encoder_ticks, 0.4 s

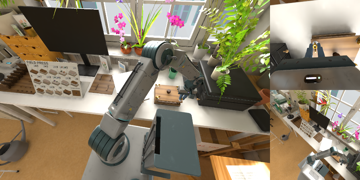R joints 115 50 -29 90 30 48 -69, -340 -409 107, 0 0 -100, 100 5 0, 15. Torso joints 505. Base. Head -80 53. Camera -64 76 773, 10 -60 -80, -99 -17 0
3356,2618,1714,3067,2393,2600,1264,15,505,0,0,2048,1135,2647

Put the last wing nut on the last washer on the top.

3354,2617,1714,3069,2394,2597,1265,0,505,0,0,2048,1135,2647
